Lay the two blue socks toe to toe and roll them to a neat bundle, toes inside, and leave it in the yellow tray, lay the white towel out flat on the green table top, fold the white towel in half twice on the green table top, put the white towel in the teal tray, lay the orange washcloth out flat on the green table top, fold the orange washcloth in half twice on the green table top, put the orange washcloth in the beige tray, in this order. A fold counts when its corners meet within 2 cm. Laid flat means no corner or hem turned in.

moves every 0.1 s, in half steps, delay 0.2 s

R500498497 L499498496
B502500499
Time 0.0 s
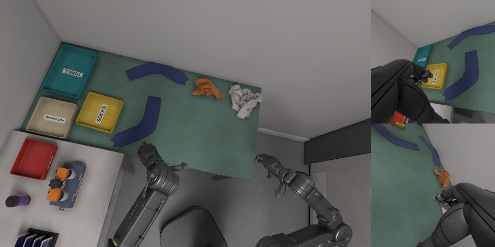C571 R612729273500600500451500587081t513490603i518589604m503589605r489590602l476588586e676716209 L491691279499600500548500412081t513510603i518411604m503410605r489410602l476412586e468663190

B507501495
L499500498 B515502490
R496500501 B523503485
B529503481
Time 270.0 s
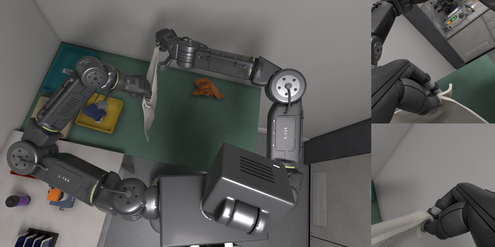C571 R491664378482594530451465579000t515530605i519543606m504541607r490538602l477540592e581620317 L481664324520598502402520491000t512466604i519455605m505465604r489462602l477460592e408656271

L473502499
R494502500501498502500
hold
hold
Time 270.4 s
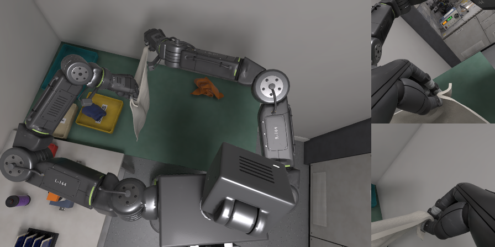C571 R482666379481593531449464578000t515530605i519543606m504541607r490538602l477540592e573623317 L471665325519598501402519494000t513466604i519455605m505465604r489462602l477460592e406654267

hold
R502498496
hold
R505496496 L503500497
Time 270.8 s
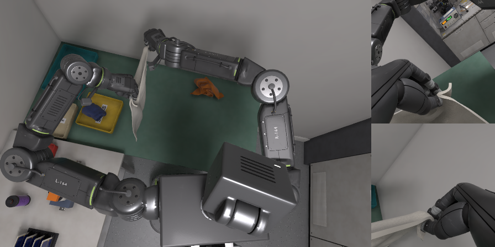C571 R482667380480593531448463577000t515530605i519543606m504541607r490538602l477540592e572623317 L471665325518598501402518494000t513466604i519455605m505465604r489462602l477460592e406654267

R507496496 L506500498e501494504
L509498498
hold
hold
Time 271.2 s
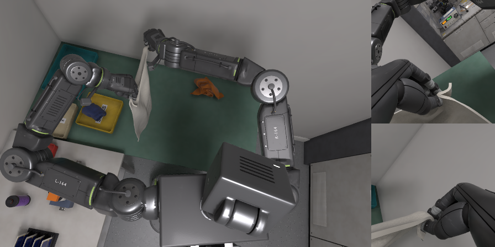C571 R482666380480593531448463577000t515530605i519543606m504541607r490538602l477540592e573623317 L471665325518598501402518494000t513466604i519455605m505465604r489462602l477460592e406654267

hold
hold
hold
hold
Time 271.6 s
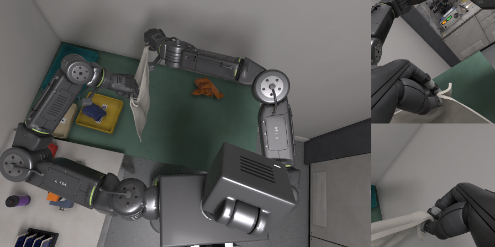C571 R483666380480593531448463577000t515530605i519543606m504541607r490538602l477540592e573623317 L472665325518598501402518494000t513466604i519455605m505465604r489462602l477460592e406653267

R513510497 L512510495
R522520495 L520522493
R533532493 L532534491
R539538490 L539540490
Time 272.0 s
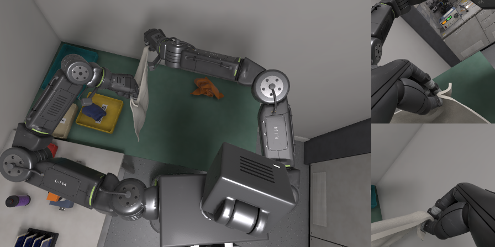C571 R483667379480593531448463577000t515530605i519543606m504541607r490538602l477540592e573623317 L472665325518598501402518494000t513466604i519455605m505465604r489462602l477460592e406654267

R546544489 L546546489
R549548487 L552550490
R558552485499502498500 L558556487
R565556484e553522507 L565560486501500502500
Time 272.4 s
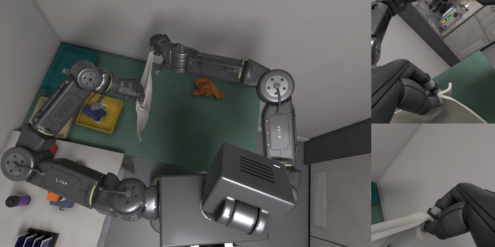C571 R488673379480593531448463577000t515530605i519543606m504541607r490538602l477540592e579625319 L477671324518598501402518494000t513466604i519455605m505465604r489462602l477460592e406655267

R577562482497504500500 L574564484500500503500
R585566482496504498500 L581568483
R591572480496504498500e572534501 L589572481500500503500e522528544
R595576479496504498500 L595574479
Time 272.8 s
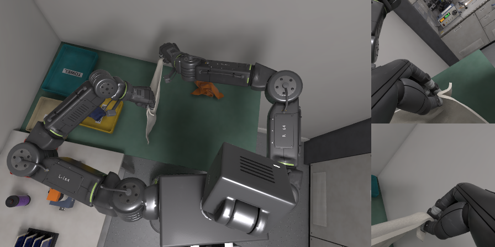C571 R497681376481593531449463578000t515530605i519543606m504541607r490538602l477540592e588629320 L487681322517598501402517494000t513466604i519455605m505465604r489462602l477460592e408659270

R594576477496504498500 L597574478501500504500
R594576477496506498500e572542491 L594572477
R590572478499506498500 L591572477
R588572480499506498500 L588572477501498502500
